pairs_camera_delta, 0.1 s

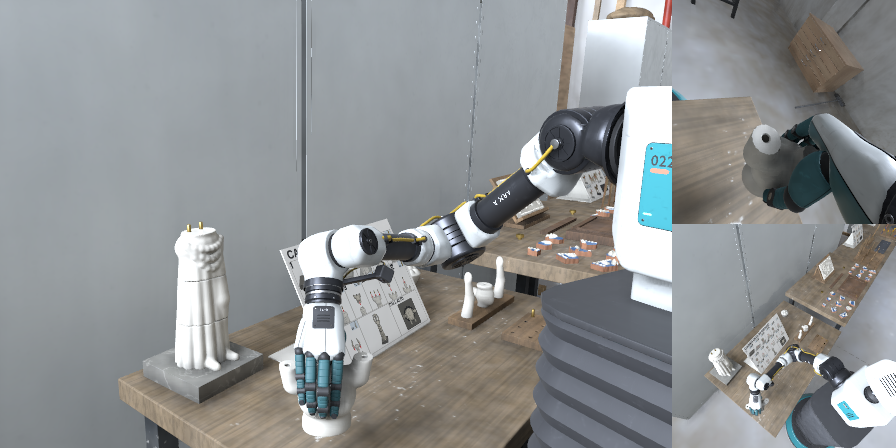R -7 266 863, -1 97 23, -1 23 -97, 72, tips 15 7 125, 20 93 128, 4 96 125, -13 93 122, -27 94 108. Base. Camera 585, 1 -97 -22

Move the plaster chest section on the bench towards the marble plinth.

position x=-12 y=+4 z=+25 rotation rx=+1.1 ry=-8.2 rz=-2.4 grip=-15 thumb thumb_x=-1 thumb_y=+30 thumb_z=-5 index index_x=+0 index_y=-7 index_z=+1 middle middle_x=+0 middle_y=-15 middle_z=-1 ring ring_x=+2 ring_y=-6 ring_z=+0 little little_x=+0 little_y=+0 little_z=+0 | base forward=+0 left=+0 turn_left=+0.0
